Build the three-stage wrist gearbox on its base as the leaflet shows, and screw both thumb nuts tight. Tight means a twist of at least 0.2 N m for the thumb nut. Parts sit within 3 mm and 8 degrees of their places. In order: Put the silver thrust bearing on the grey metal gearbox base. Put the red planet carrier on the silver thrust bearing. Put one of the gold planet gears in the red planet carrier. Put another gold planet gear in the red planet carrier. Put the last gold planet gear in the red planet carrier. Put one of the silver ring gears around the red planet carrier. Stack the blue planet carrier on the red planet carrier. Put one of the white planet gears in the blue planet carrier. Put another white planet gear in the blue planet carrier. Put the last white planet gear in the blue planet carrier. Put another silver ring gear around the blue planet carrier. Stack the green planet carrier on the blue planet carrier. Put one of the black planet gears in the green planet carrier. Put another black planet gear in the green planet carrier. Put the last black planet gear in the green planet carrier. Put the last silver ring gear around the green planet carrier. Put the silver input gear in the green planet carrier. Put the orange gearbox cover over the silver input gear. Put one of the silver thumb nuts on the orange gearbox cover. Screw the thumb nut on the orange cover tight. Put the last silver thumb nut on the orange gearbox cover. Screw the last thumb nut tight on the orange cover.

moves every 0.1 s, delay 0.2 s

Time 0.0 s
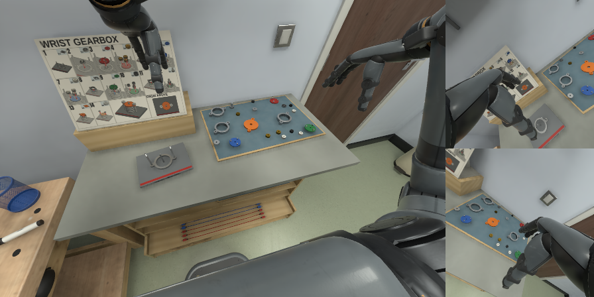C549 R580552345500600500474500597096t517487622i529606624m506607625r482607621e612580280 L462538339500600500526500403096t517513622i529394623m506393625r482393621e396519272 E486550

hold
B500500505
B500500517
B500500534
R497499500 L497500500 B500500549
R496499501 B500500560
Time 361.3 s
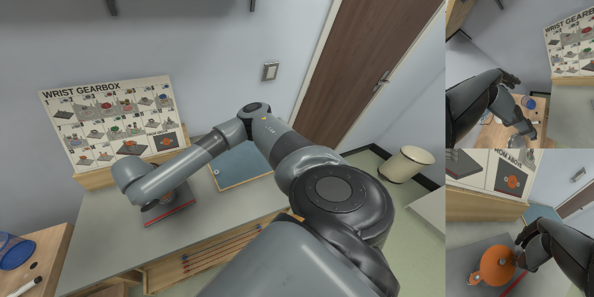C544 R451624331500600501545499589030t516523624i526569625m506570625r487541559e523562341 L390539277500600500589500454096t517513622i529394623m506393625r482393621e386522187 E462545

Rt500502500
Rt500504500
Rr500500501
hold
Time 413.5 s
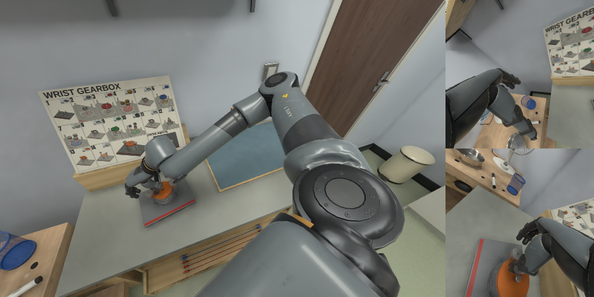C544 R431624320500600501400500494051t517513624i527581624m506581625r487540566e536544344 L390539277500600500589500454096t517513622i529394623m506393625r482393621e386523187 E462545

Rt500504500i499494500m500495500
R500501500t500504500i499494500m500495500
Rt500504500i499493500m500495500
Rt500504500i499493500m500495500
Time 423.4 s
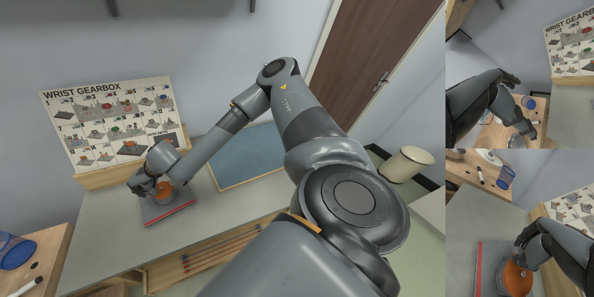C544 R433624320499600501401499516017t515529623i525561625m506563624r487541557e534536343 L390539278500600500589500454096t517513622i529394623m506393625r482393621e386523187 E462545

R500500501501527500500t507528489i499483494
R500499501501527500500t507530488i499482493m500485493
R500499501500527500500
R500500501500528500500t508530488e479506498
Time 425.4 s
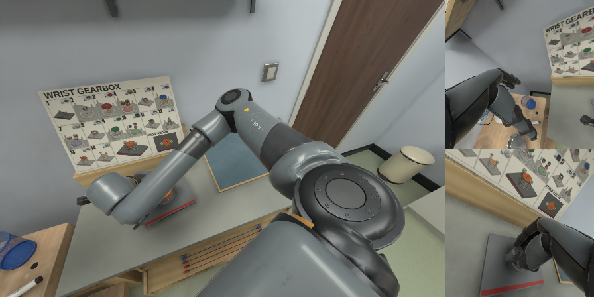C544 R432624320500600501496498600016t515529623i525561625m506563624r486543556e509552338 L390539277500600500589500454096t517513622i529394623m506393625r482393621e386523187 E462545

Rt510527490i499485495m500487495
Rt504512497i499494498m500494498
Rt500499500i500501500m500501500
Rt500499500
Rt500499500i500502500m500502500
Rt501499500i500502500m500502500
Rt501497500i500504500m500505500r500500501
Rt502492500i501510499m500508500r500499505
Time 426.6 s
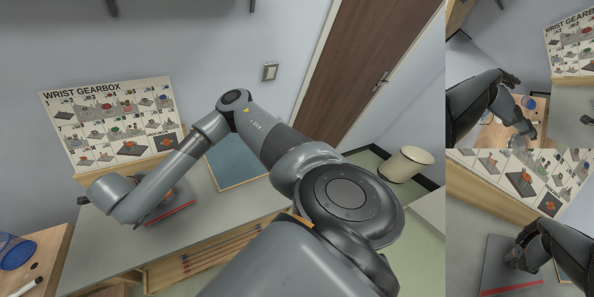C544 R432624320500600501497499600035t516520623i526572624m506572624r487542560e509552338 L390539277500600500589500454096t517513622i529394623m506393625r482393621e386523187 E462545

hold
hold
R500489500r500500501
R501476499
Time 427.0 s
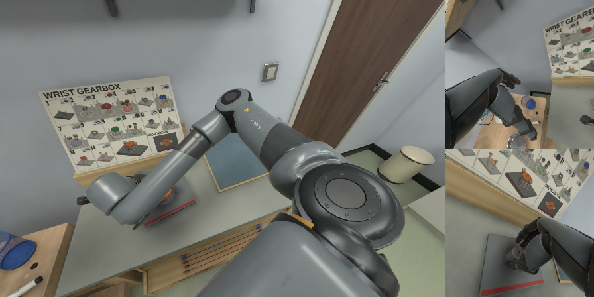C544 R432624320500600501497499600036t516520623i526573624m506572624r487540566e509552338 L390539277500600500589500454096t517513622i529394623m506393625r482393621e386523187 E462545

R504465498
R508459497e508478502
R515464493e512475504
R524474488e513472502
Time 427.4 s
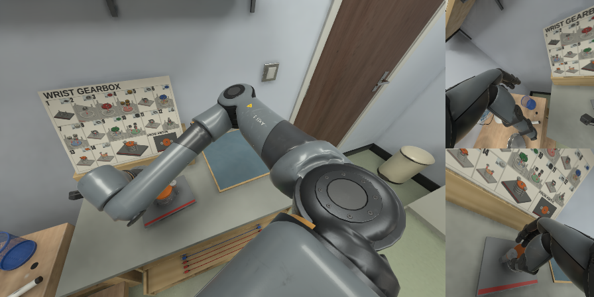C544 R433615319499600501496499600036t516520623i526573624m506572624r487540567e510548339 L390539277500600500589500454096t517513622i529394623m506393625r482393621e386523187 E462545

R532486485e515479502
R536494484e519489504
R531499486
R522500490
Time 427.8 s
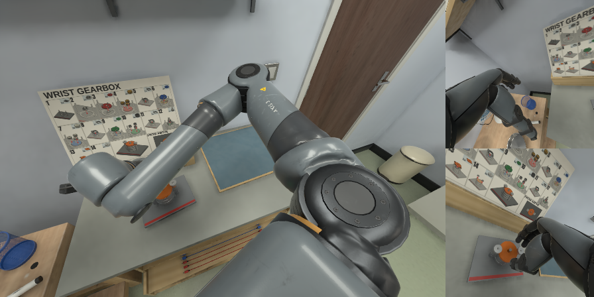C544 R442603315499600501496498600036t516520623i526573624m506572624r487540567e516537340 L390539277500600500589500454096t517513622i529394623m506393625r482393621e386523187 E462545

R511500494
R503501498
hold
hold
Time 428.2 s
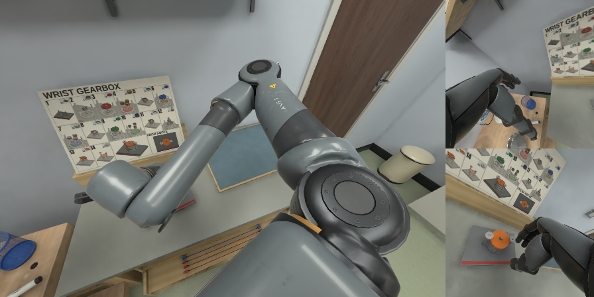C544 R452602310499600501496499600036t516520623i526573624m506572624r487540567e521536341 L390539277500600500589500454096t517513622i529394623m506393625r482393621e385523187 E462545

hold
hold
hold
hold
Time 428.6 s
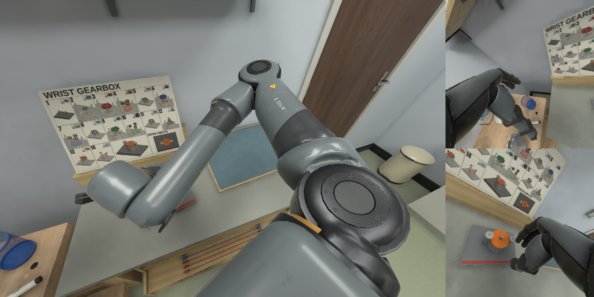C544 R452602310499600501497499600036t516520623i526573624m506572624r487540567e521536341 L390539277500600500589500454096t517513622i529394623m506393625r482393621e386523187 E462545

hold
hold
hold
hold
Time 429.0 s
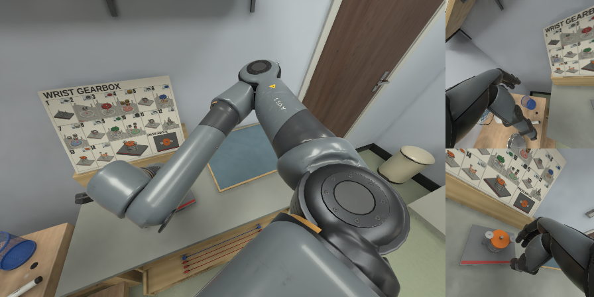C544 R452602310500600501497499600036t516520623i526573624m506572624r487540567e521536341 L390539277500600500589500454096t517513622i529394623m506393625r482393621e386523187 E462545

hold
hold
hold
hold
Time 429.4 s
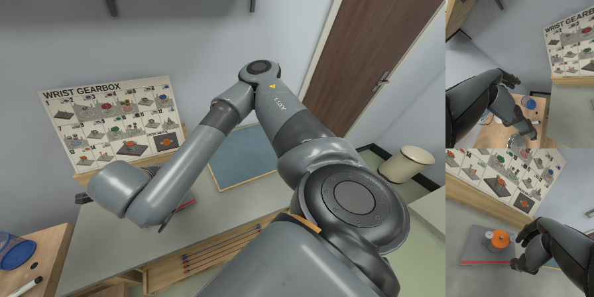C544 R452602310500600501497499600036t516520623i526573624m506572624r487540567e521536341 L390539277500600500589500454096t517513622i529394623m506393625r482393621e386523187 E462545

done
